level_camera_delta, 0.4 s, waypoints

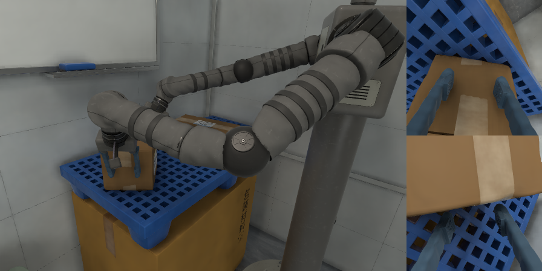R -235 393 885, -44 81 -38, -86 -50 -7, 62. L -222 395 670, -3 91 41, -100 0 -8, 62. Camera 1205, 2 36 93, 100 -6 0

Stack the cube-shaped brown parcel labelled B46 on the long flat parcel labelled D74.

R500501490500501500500 L500501509
